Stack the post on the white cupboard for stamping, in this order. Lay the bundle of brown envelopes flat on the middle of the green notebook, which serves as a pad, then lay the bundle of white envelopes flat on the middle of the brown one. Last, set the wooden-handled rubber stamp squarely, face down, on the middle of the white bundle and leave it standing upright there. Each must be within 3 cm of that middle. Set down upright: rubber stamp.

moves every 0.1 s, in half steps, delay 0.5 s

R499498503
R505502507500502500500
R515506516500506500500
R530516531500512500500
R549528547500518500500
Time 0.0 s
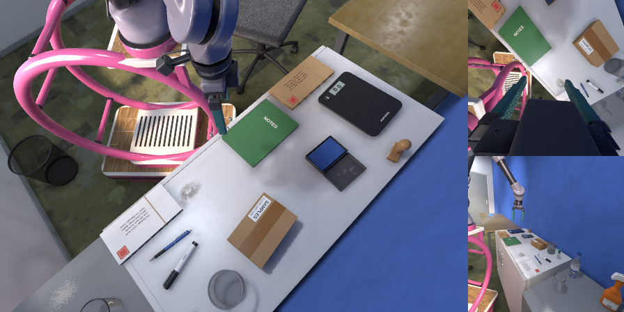C565 R483620331500600500497500400080e445485385

R561538555500522500500
R567542559500522500500
R568542561499524498500
R568542563499524498500
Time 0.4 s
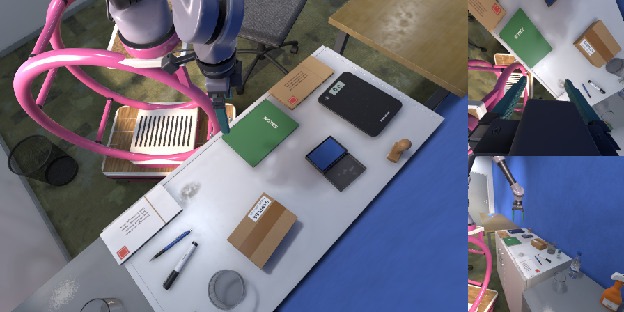C565 R485621333500600500494500400080e446485385

R568542563500524500500
R568540561500524500500
R568538561499524498500
R568540561499524498500
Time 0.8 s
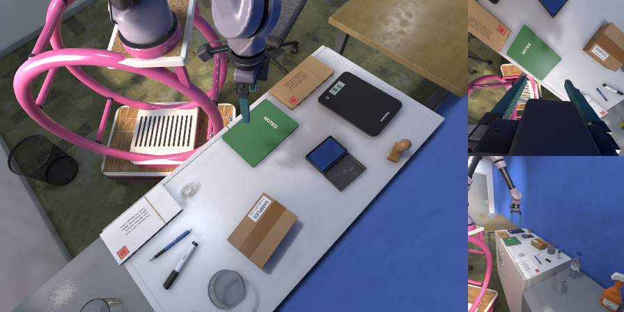C565 R499630344499600500478500403080e455488384

R568540563499524498500
R569540561499524498500
R568542561500524500500
R565542560500522500500
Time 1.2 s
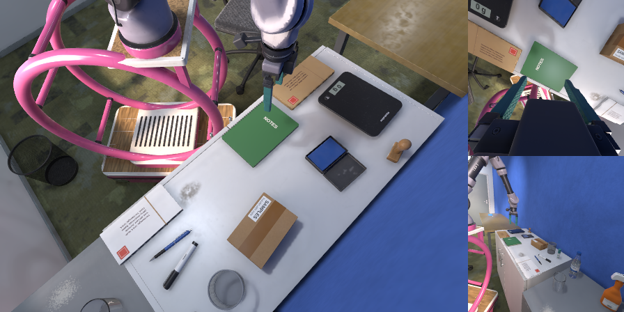C565 R514640358499600500460500408080e470493386

R562542557499520498500
R558544554501520497500
R554548549501516497500
R548554545500512500500
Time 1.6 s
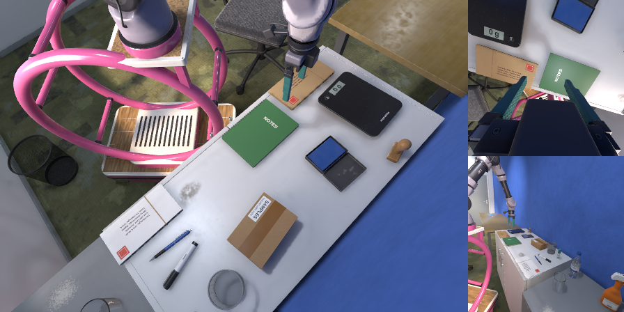C565 R530649371499600500444500417080e485500392

R540556540500508500500
R532556530499504498500
R523548521499502498500
R515532516
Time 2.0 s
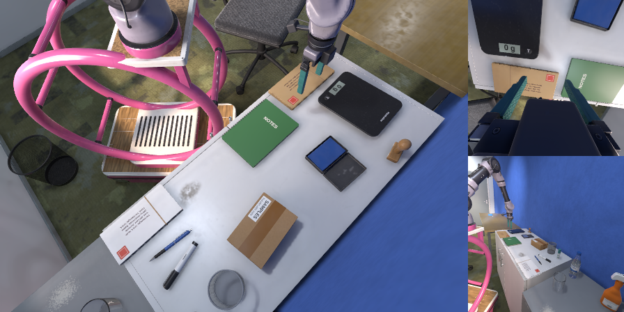C565 R543660383500600500431500427080e499509400

R506516509
hold
hold
hold
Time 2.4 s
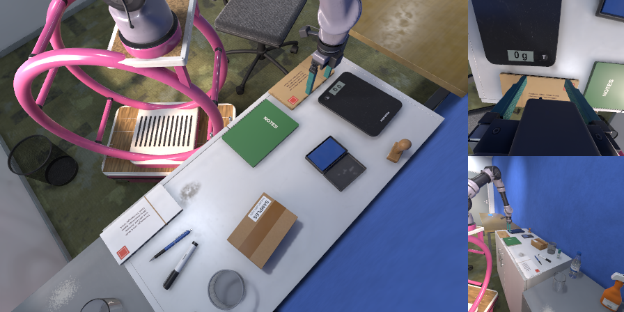C565 R552672390499600500428499431080e510521406

hold
hold
R496494501
hold
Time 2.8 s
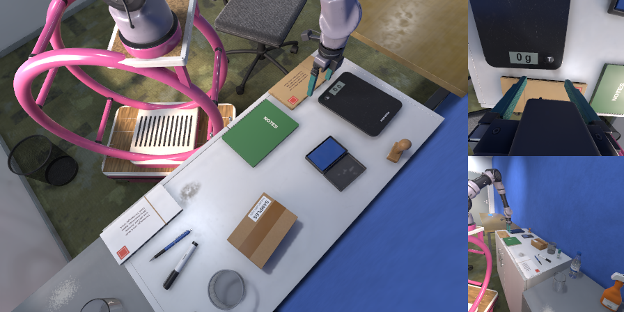C565 R554676392500600500427500431080e513525407

hold
R498498501
R498506501
R498514501
R498524501
R498530501
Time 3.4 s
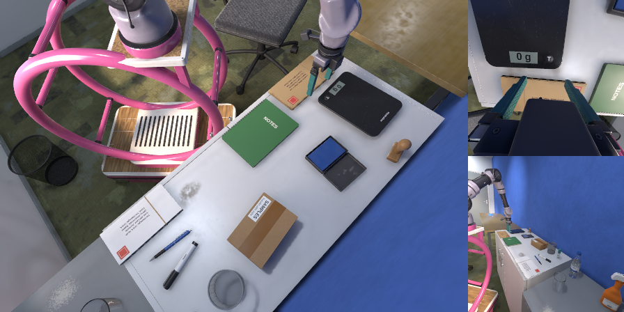C565 R553675392500600500428500431080e513524406

R498528501
R496518501
R498508501
hold
hold
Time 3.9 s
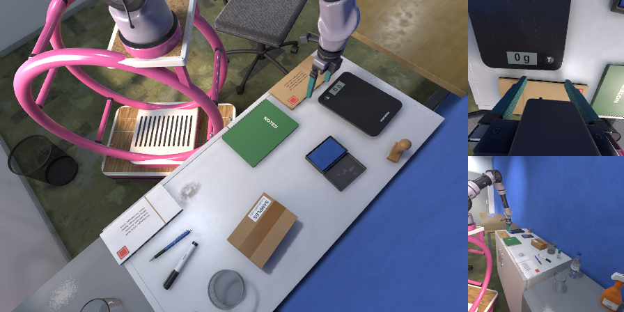C565 R553679392500600500428500431080e514527406

hold
R495496504
R492496507
R490498513
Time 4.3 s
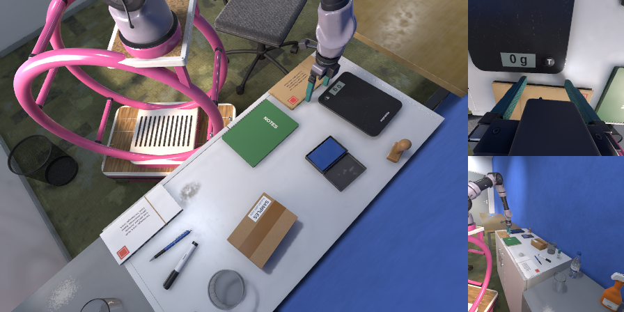C565 R553684392500600500427500431080e517531405

R488498513500496500500
R489496515500492500500
R489496515500490500500
R487498516500488500500
R487498516500488500500
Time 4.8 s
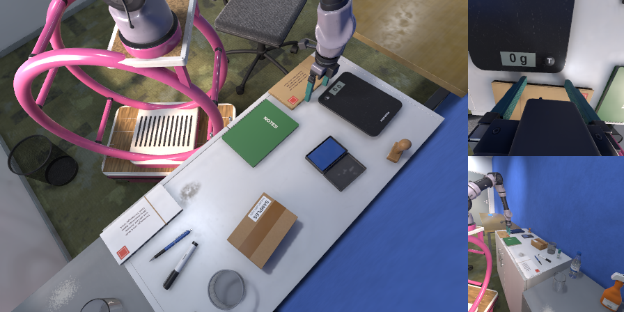C565 R553684392500600500428500431080e517530405

R490496517500488500500
R490496517500490500500
R490498513500490500500
R493498509
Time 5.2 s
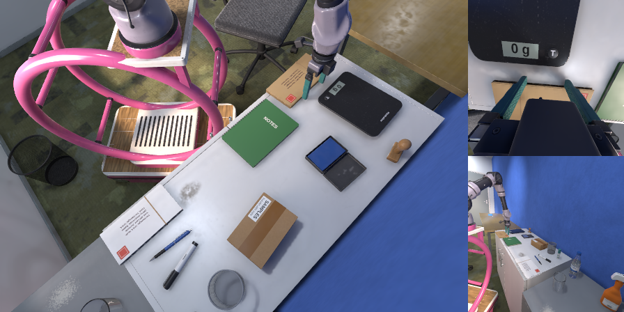C565 R551684395500600500431500428080e516530406

R495496504500496500500
hold
hold
hold
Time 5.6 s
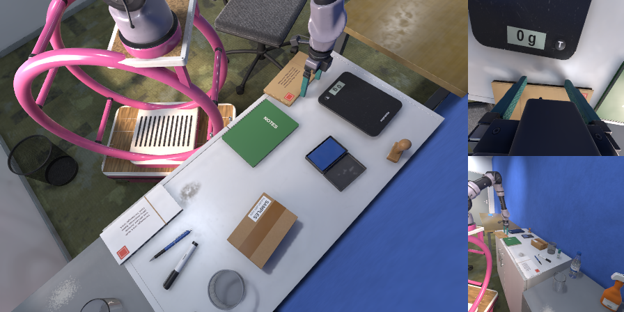C565 R548684399500600500438500422080e516529408

R501490502
R503478501
R503464501496500500500
R502456506492498501497
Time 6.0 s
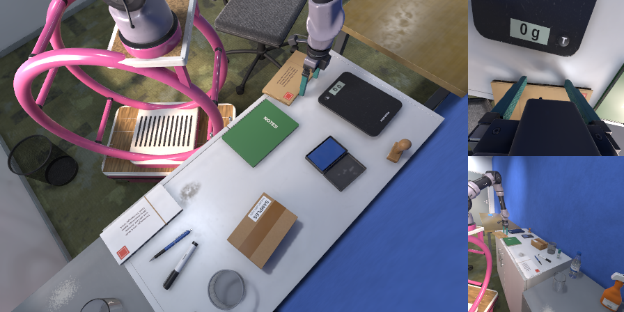C565 R547684399499600500441500420080e515528408

R498460516486494503500
R491468525481492506493
R486476536475492508500
R483480539470490510490
R482484542467488509500
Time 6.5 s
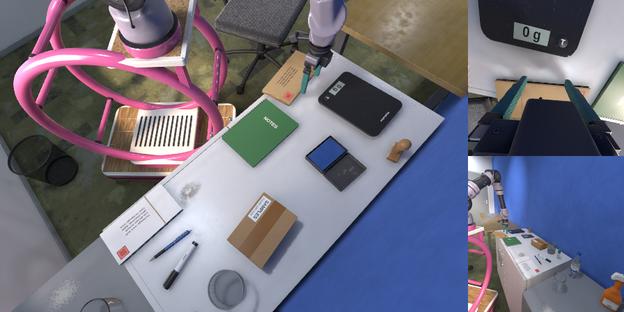C565 R548680399499600499441499420080e514525410

R480484542467488509496
R480486542467488509500
R480486542467488509497
R482488542467488509500
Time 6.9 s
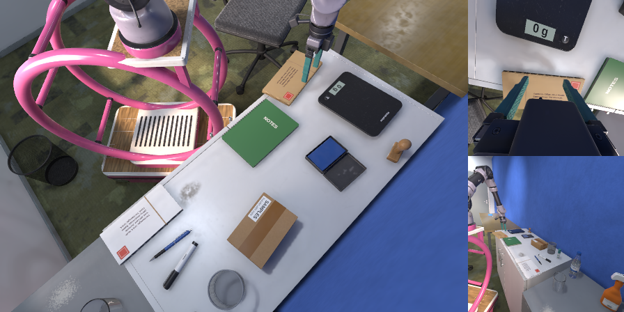C565 R547673405496599486445486418073e510522430

R482492542467488509497
R481496540467488509500
R481498540467488509500
R480500542467488509500
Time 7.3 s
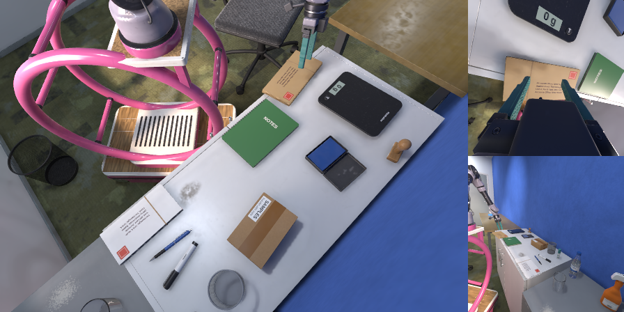C565 R543670413492592462454463419066e503528461

R480502542467488509495
R482502542467488509500
R483502539467488509500
R483504537467488509500
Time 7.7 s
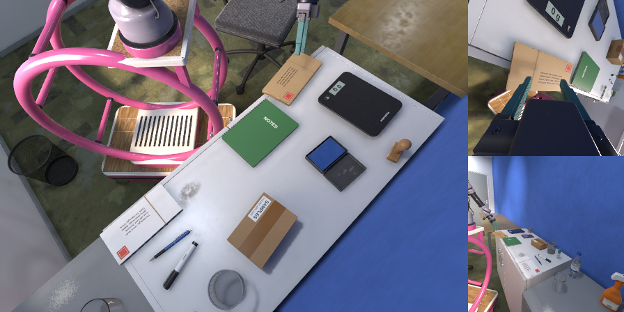C565 R540668423490580440465441427060e493539484

R483508533467488509496
R486514525467488509500
R491518516467488509500
R495524509468488511500
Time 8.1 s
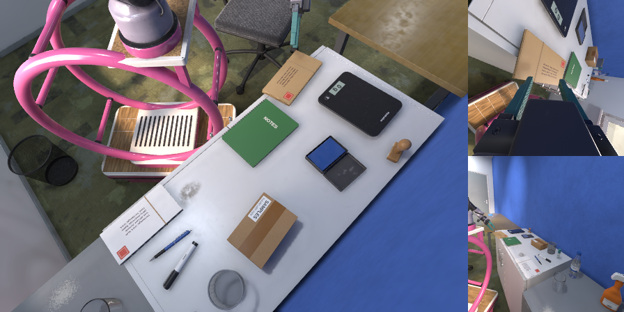C565 R536669432492562422475423442055e482554501

R497528503470488510500
R498530501469488508500
R499528496471488507503
R499524487475490508500
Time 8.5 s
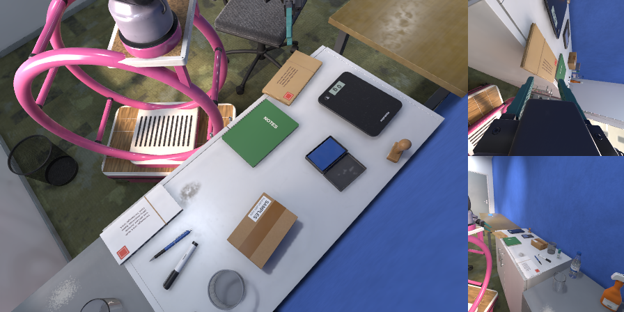C565 R533671439496540408486409461051e473571511

R500520478481492506500
R503514464486494503500
R504508455492498501503
R503504460496498501496
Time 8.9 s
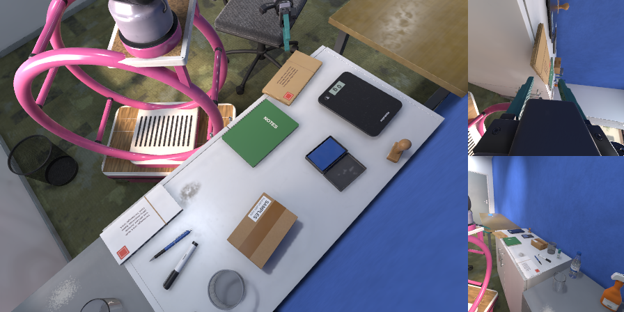C565 R532677441503517401495402483051e468592514

R500502474500498500500
R499498487
R500498496500500500506
R497498499
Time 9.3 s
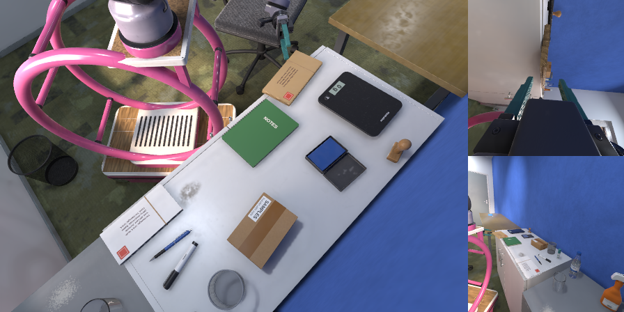C565 R533682436509501400500400499054e466606514

R497498499
hold
hold
hold
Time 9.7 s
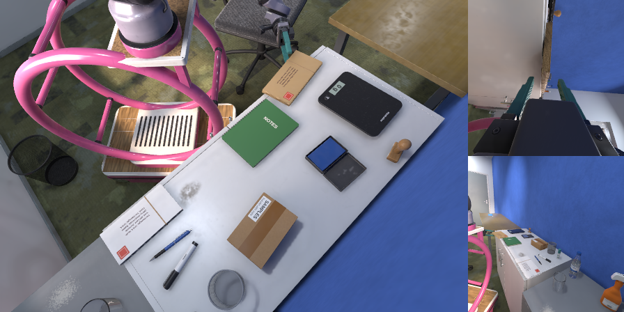C565 R533683430509500400500400500050e468608513

R499498492500500500503
R500498483500500500495
R500500474
R501502470502500499491
R500500472
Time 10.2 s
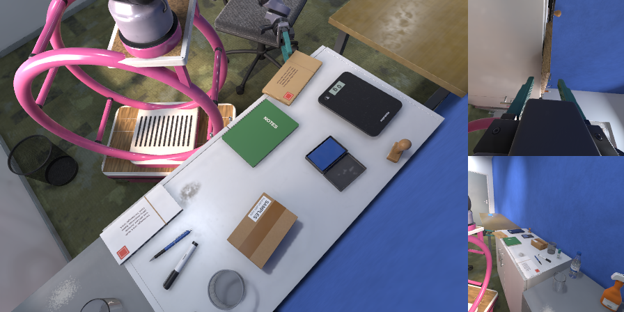C565 R533683430509500400501400500050e468608513

R501500480500500500500
hold
hold
R497498499500500500460
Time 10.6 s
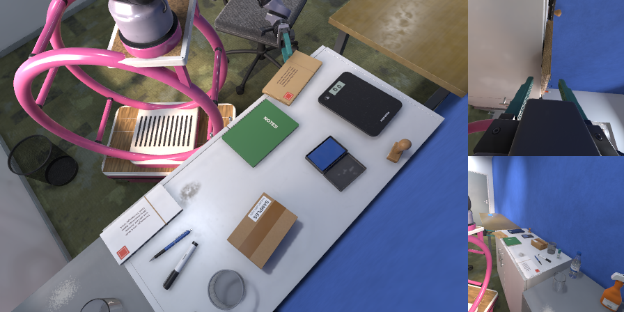C565 R534683427509500400501400500053e469609512

R499498498500500500460
R499498498500500500486
hold
hold
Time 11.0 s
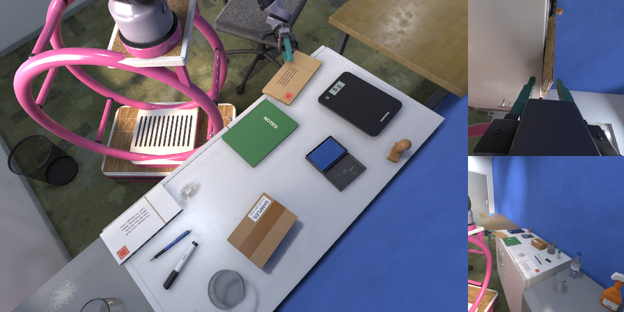C565 R534683423509500400501400500044e470609511

hold
R497490499
R497480497
R497466493503502501500
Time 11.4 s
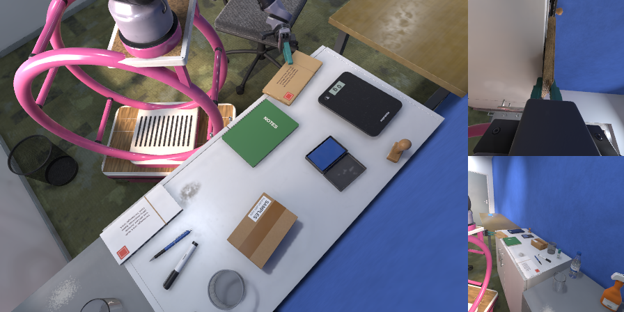C565 R534683423509500400501400500014e470609511

R493456483503504503500
R486454465505506507500
R478456446508508510500
R474460431512510513500
R470464419513512516500
R468466414514514518500
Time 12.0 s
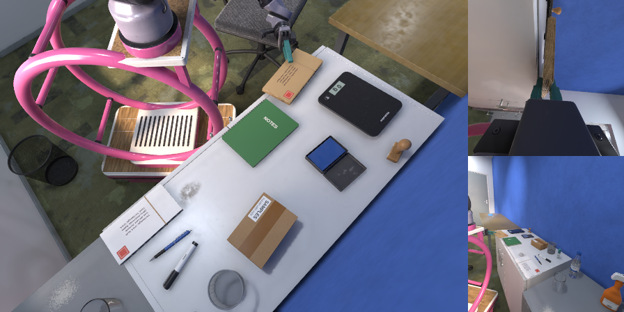C565 R534680422509501400501400499014e470605512

R465468413516514517500
R461474414516510517500
R457478414515508516500
R453484415515506516500
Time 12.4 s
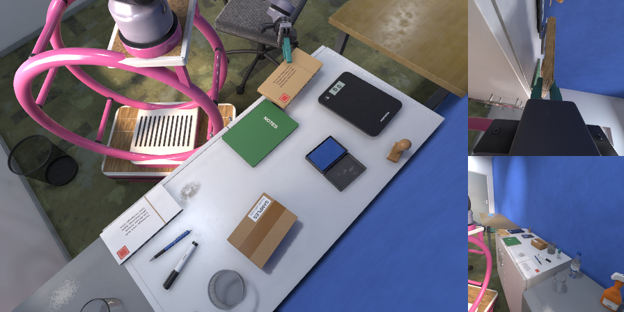C565 R530670411503508400508401492014e475593511

R450490419514502514500
R453498424513500512500
R455504432513500512500
R466512447510502509500
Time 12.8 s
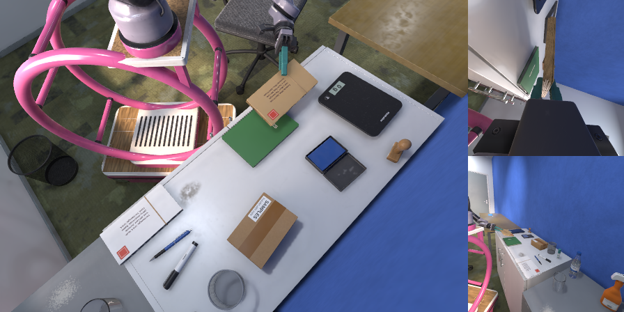C565 R523664392492519402520404480014e487579504

R476518467505500507500
R486518482503500503500
R493512492
R497506497
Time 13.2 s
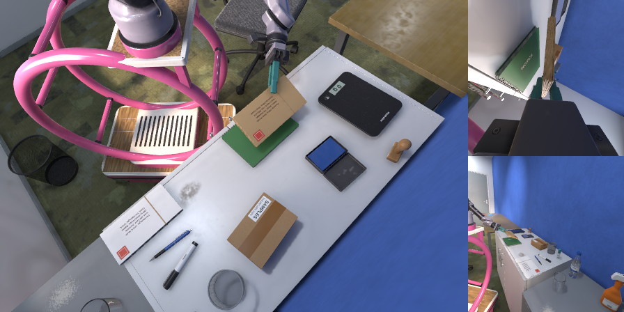C565 R513663374487529405530410469014e495574496

hold
hold
hold
R498498501
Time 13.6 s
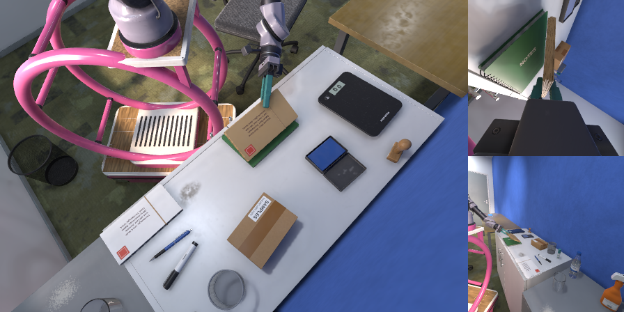C565 R507667366485533407535413464014e500577492

R498502501
R498504501
R499506498
R499504498
R498502501500500500536
R498502501
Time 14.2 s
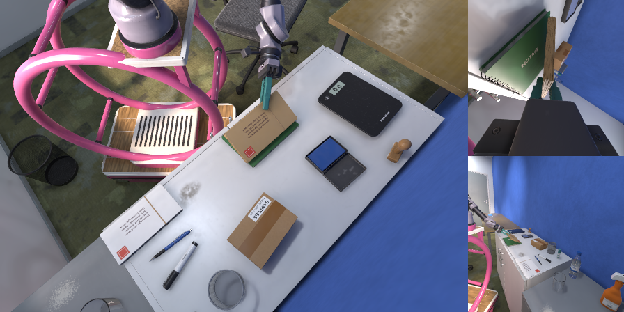C565 R507668365485534407534414463014e501578492

hold
hold
hold
hold
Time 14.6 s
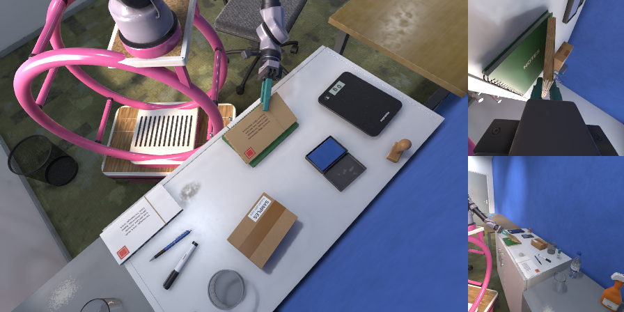C565 R507669365485533407534413463014e501579492

hold
hold
R498500501503500503500
R500502500507500508500
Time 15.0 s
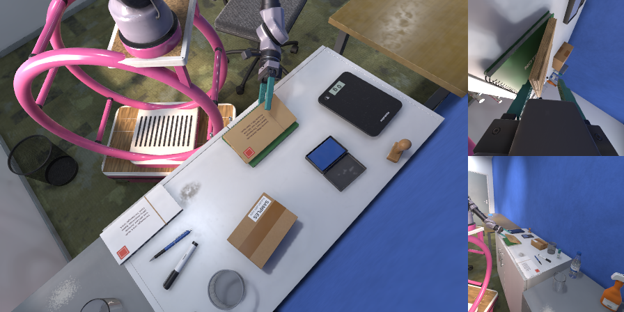C565 R507670365485533407534413463050e501580492

R499506498511500511500
R499508498513500512500
R496508501514500514500
R493508505513500512500
R487504512509500507500
R481500518506500504500
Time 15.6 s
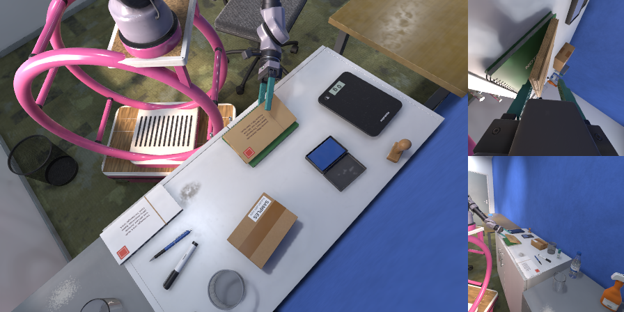C565 R507670365484536408537416461050e502578490

R475500525
R476498527
R478498522
R484498515
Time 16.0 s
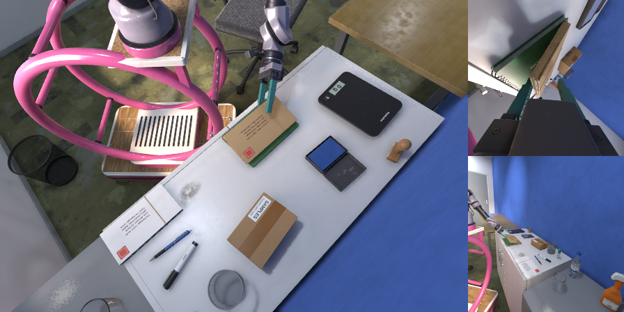C565 R507672365480543412544424453050e507571483

hold
R496498501
hold
hold
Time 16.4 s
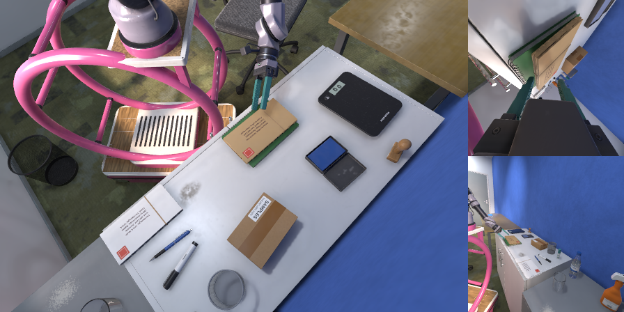C565 R502673370480545413546426451050e505568486

hold
R499488496502502499504
R497476488505506496500
R497462475507510491500
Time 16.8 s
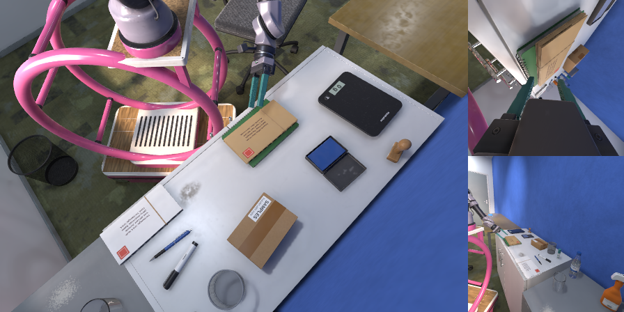C565 R500673372480545413546426451050e503568487

R497456465510514487500
R494462453516520485500
R496472446517522483504
R496480441516522481500
R495484439516522481500
R495486439517522483500
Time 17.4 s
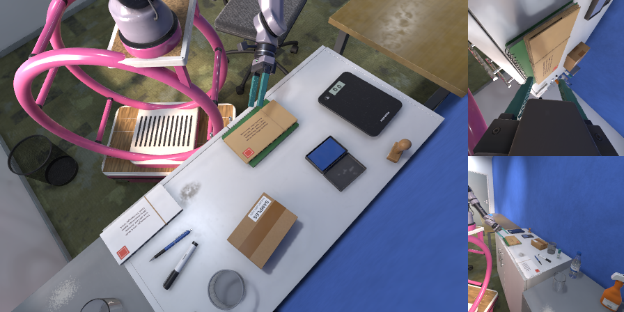C565 R500668369478548415541426447054e505561483

R495488439519524482504
R496488441518524480500
R493488440518522480500
R489488440519522482500
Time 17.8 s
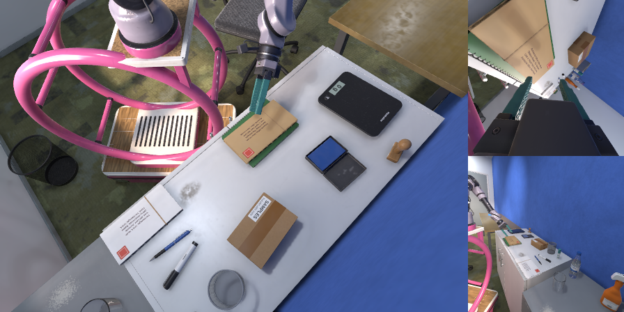C565 R500662358472561426523429433058e512546464

R483490440519524482506
R473492442518524480500
R462496442518522480503
R453498441518522480500
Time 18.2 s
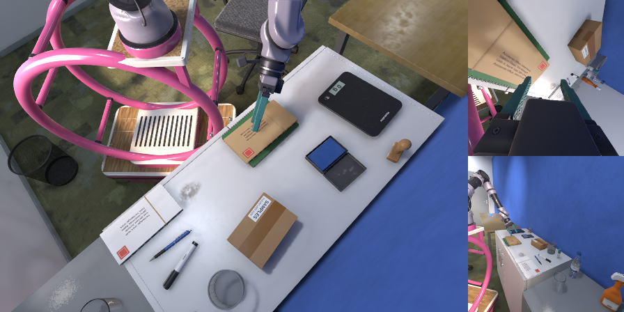C565 R499660345470574440500437422062e515531436

R448498441516524481504
R447498442516524481500
R447498442518522480503e396476374
R445500444519522482500
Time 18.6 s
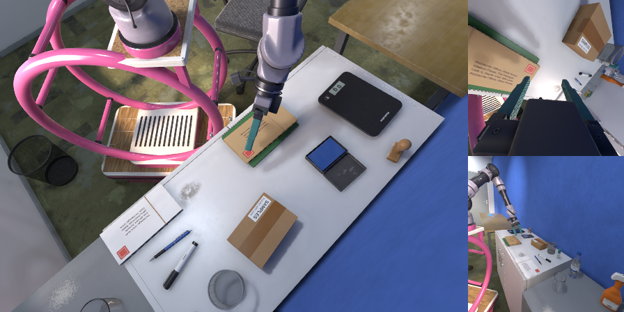C565 R496658331472585456478450416068e508518406

R445500444517522483503
R442500446515520483500
R438502443513518484500
R434506442510514487500
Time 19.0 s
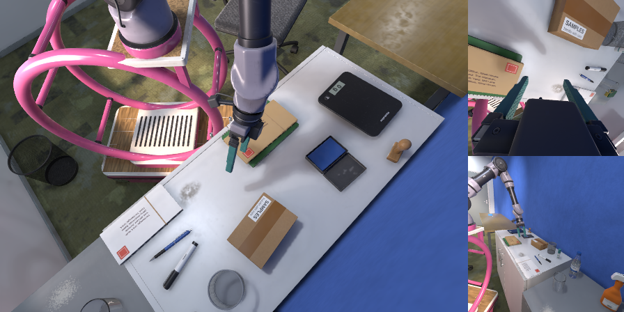C565 R485658318478594472457465417075e491511376

R426512443509510490500
R423514447508508493500
R422514449504506494500
R424514451504506494500
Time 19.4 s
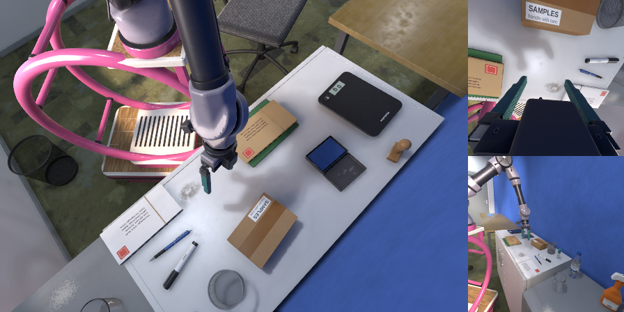C565 R473659305487598487440482422080e467508353

R424514449504506494500
R424520451504506494500
R428524454503506497500
R438530458501504497500
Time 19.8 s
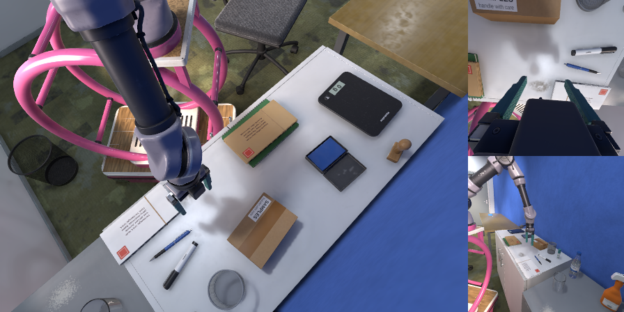C565 R458662292494600495433492427080e447512339

R450536466501502497500
R461542477
R473544485500502500500
R484542491
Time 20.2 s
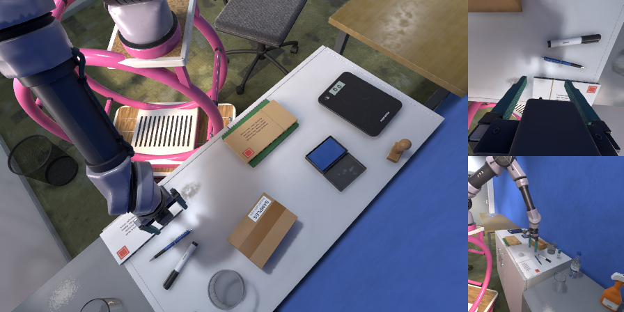C565 R441666281498600499429498429080e430518331

R490538496
R496528500
R498516501
R501506502
